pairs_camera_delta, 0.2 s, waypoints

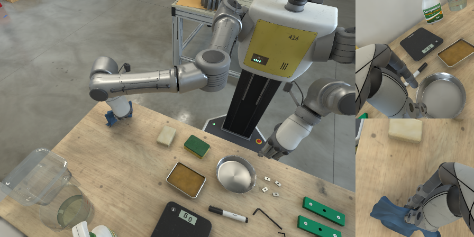R -238 -34 822, -38 13 92, 51 85 9, 0, tips 17 42 135, 26 55 136, 7 56 135, -11 52 132. L 279 96 636, -15 50 85, 63 -62 47, 17, tips 15 -28 134, 16 -74 136, 7 -47 80, -11 -43 71. Camera 759, 1 -60 -80

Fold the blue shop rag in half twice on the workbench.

R: position x=+3 y=+6 z=-2 rotation rx=-0.1 ry=+0.1 rz=-0.1 thumb thumb_x=+5 thumb_y=+36 thumb_z=-18 index index_x=-6 index_y=-20 index_z=-10 middle middle_x=-1 middle_y=-10 middle_z=-5 ring ring_x=+0 ring_y=+0 ring_z=+0 | L: position x=+0 y=+0 z=+0 thumb thumb_x=+0 thumb_y=+0 thumb_z=+0 index index_x=+0 index_y=+0 index_z=+0 middle middle_x=+0 middle_y=+0 middle_z=+0 ring ring_x=+0 ring_y=+0 ring_z=+0
